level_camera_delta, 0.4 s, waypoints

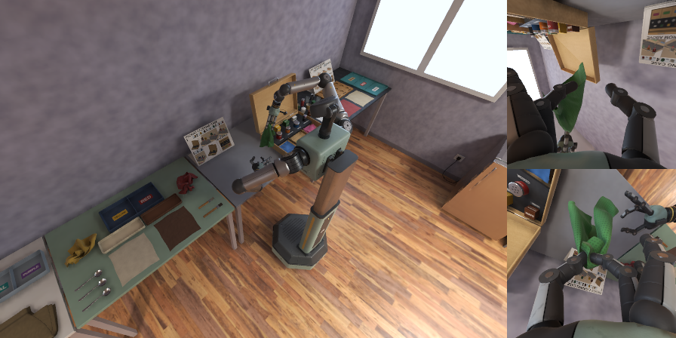R 120 1136 1449, -21 98 4, -17 0 -99, 0, tips 0 -12 144, 23 77 145, 0 4 142, -23 78 145. L 23 1407 1320, 1 9 100, -100 -6 2, 42, tips 0 31 145, 23 -103 129, 0 -29 147, -23 -102 129. Base. Camera 1618, -1 76 65, 100 1 0

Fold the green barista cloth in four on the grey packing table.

R500500500t500518492i500500500m500480489r500500500 L521517526528485499502t500500500i500500500m500499500r500500500 B500500500
